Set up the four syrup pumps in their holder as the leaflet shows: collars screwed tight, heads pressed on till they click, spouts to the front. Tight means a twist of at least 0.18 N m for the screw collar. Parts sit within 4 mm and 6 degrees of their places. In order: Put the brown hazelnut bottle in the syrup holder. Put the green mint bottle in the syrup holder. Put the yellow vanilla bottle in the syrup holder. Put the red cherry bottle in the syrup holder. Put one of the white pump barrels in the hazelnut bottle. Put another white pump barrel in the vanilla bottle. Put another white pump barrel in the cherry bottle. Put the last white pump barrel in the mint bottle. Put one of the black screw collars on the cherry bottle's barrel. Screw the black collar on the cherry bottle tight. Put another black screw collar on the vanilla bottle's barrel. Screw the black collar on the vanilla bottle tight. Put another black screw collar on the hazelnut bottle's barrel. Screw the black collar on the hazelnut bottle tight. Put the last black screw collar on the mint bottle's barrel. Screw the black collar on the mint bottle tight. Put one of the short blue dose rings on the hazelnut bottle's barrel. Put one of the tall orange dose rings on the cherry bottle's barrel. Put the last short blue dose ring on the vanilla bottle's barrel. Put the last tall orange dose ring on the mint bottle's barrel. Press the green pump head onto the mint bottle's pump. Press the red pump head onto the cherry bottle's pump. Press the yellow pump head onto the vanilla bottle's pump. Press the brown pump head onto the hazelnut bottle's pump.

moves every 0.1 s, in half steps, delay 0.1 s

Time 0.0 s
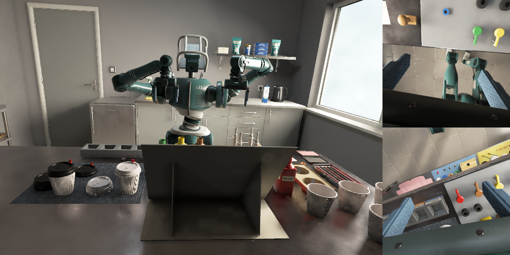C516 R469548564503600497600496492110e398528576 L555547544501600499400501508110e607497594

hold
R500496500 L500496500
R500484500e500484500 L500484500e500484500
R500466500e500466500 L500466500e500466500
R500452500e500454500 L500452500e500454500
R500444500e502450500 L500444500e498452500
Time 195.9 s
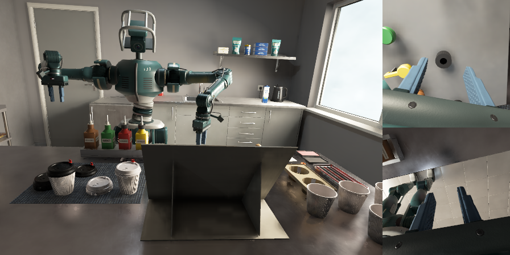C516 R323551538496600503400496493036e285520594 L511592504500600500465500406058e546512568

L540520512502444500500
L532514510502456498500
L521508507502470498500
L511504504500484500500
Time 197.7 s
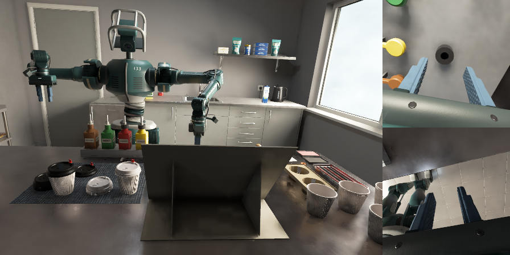C516 R310551536496600503400496493036e270520592 L506596504501600501505501400058e534514571

hold
hold
hold
hold
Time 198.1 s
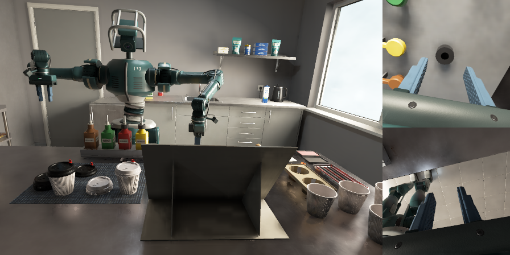C516 R310551536496600503400496493036e270520592 L506596504501600501505501400058e534514572

hold
L502512502
L501524504
L501540504
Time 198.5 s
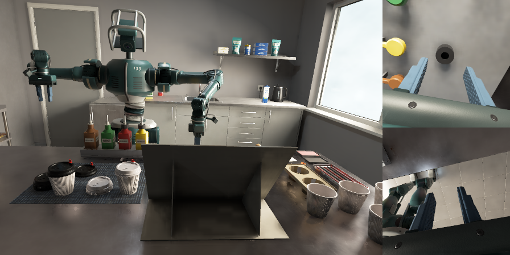C516 R309551536496600503400496493036e270520592 L506597504501600501506501400058e534515571

L503550504500498500500
L502552502
L502546500
L500532500
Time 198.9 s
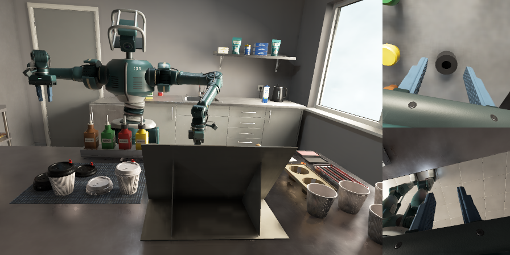C516 R309551536496600503400496493036e270520592 L506607505501600501506501400058e533518569

L500520500
L500510500
hold
hold
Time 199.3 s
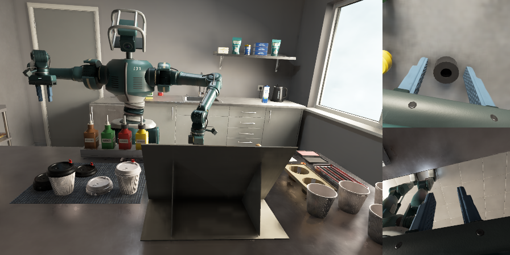C516 R309551536496600503400496493036e270520592 L506612505501600501506501400058e532519568

L500498500500500500460
L500498500500500500460
L500500500500500500460
L500500500500500500460
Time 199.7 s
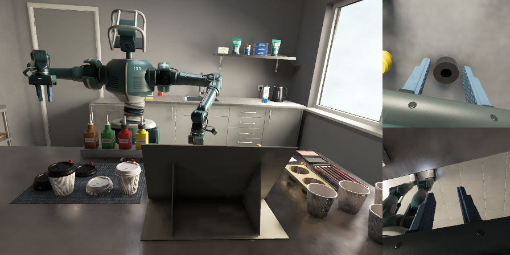C516 R309551536496600503400496493036e270520592 L506611505501600501506501400051e532519568

L500500500500500500463
hold
hold
L500492500
L500482500
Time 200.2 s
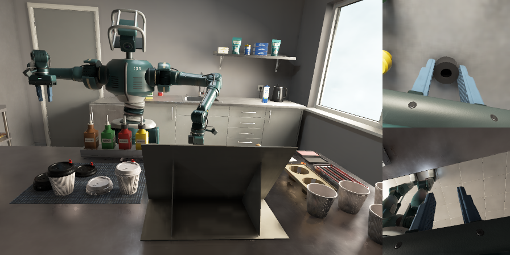C516 R309551536496600503400496493036e270520592 L506611505501600501506501400036e532519568

L500466500
L500456500e503480510
L500454500
L500462500
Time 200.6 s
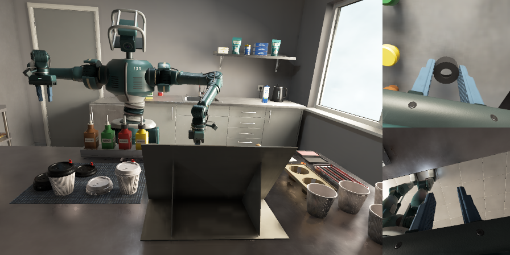C516 R309551536496600503400496493036e270520592 L506604504501600500506500400036e533517570

L500478500
hold
hold
hold
L490486501500502500500
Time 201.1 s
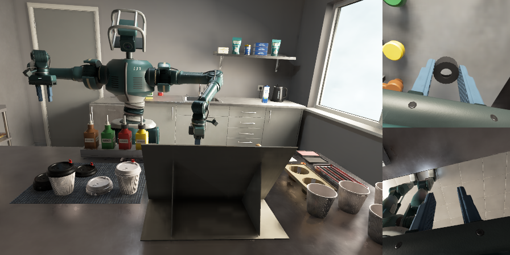C516 R309551536496600503400496493036e270520592 L506600505501600501506501400036e534515571

L478468501500504500500
L462444502500506500500
L450428503500508500500
L442414506500510500500
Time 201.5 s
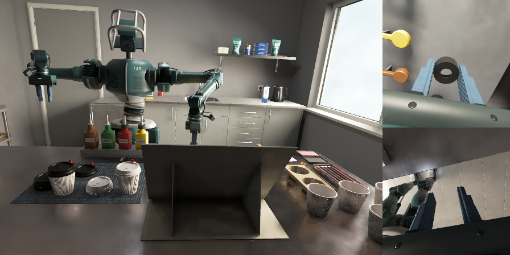C516 R309551536496600503400496493036e270520592 L500592505501600500503500400036e534514572

L438408507500510500500
L436406507502510500500e490464487
L436404505502510500500e485456482
L434404506502510500500
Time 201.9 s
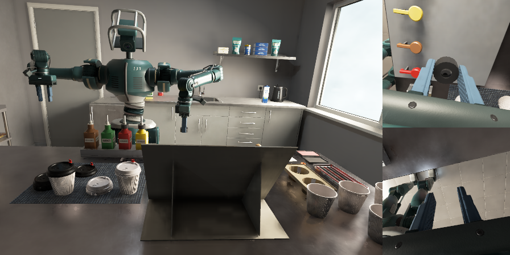C516 R309551536496600503400496493036e270520592 L489575506501600500497500400036e533508571

L432408506500512500500
L428420506500512500500
L422436505500510500500
L408458507502510500500
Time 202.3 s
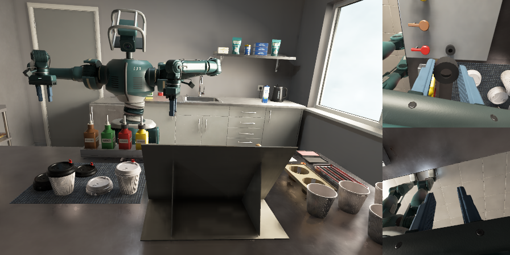C516 R309551536496600503400496493036e270520592 L473555508501600500488500401036e529500566

L398476509500510500500e452462450
L392492510500512502500
L390498510500512502500
L388500510500510502500
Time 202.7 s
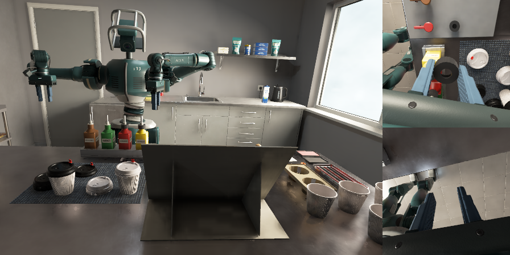C516 R309551536496600503400496493036e270520592 L455550510502600500481501402036e519492555

L386500511500510502500
L386500509500510500500e417478445
L386500509500510500500e412478450
L386500511500510502500e409482457
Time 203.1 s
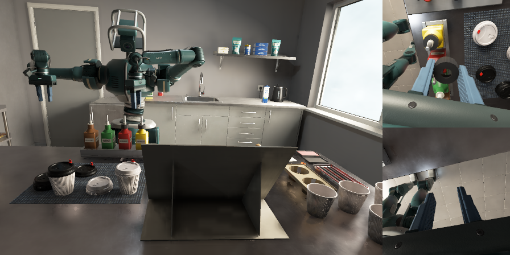C516 R309551536496600503400496493036e270520592 L428550513502600501473501404036e504488543

L386502511500512502500
L386506509498512502500
L388512508498510500500
L388516508500510500500
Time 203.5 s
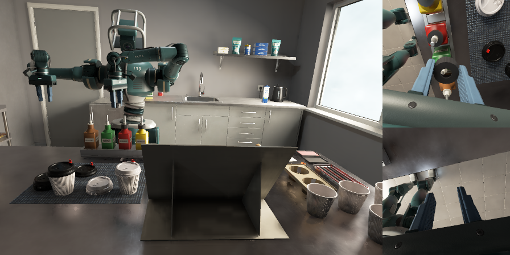C516 R309551536496600503400496493036e270520592 L408551515501600501466501406036e484486534

L390522510500510502500
L394524509500510502500e401514488
L404522508498510502500e406512496
L424518507498508500500
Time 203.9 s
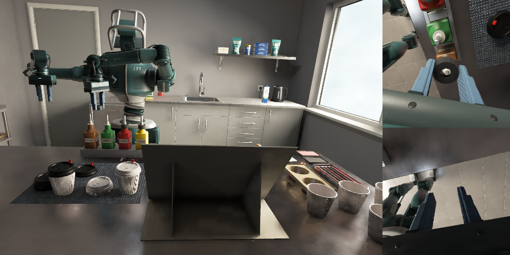C516 R309551536496600503400496493036e270520592 L385555517501600501460501409036e462489530

L448512506498506500500
L474506502
hold
L500500500
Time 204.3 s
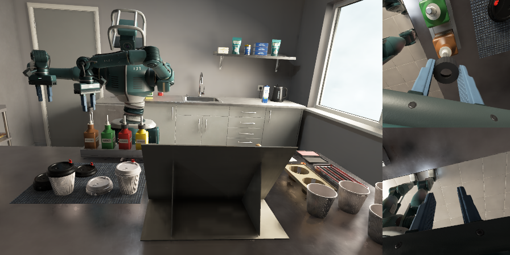C516 R309551536496600503400496493036e270520592 L373558518501600500456500410036e450491530

hold
L500502500
L500510500
L502520502
L502534502
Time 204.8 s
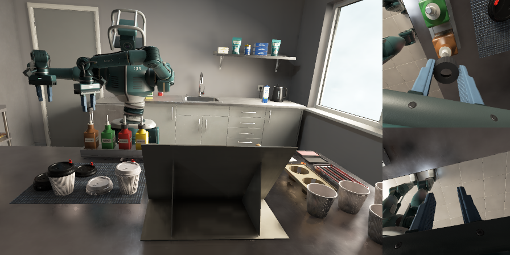C516 R309551536496600503400496493036e270520592 L373558518501600500456500410036e450491530

L500546502
L498548502
L498542500
L500534500
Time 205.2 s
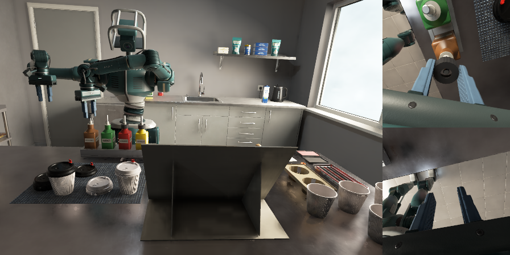C516 R309551536496600503400496493036e270520592 L373567519501600500456500410036e450496528

L502528500
L502524500
L502520500e498508498
L500514500e498502500
